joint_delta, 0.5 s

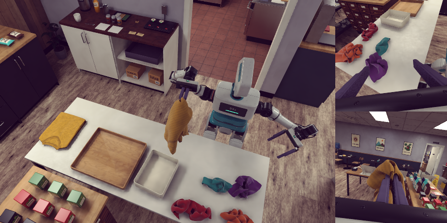R joints 153 51 -95 86 80 -63 37, 548 -295 740, 100 8 -6, 8 -100 0, 9. L joints 5 65 45 117 117 -104 -22, 348 339 312, 39 -64 -66, -84 -54 3, 128. Torso joints 329. Base. Camera 1392 -44 1721, -59 -23 -77, -36 93 -1

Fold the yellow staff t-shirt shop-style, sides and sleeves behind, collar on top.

R497495593550507441530495 L544463450437592509379500 B500500500
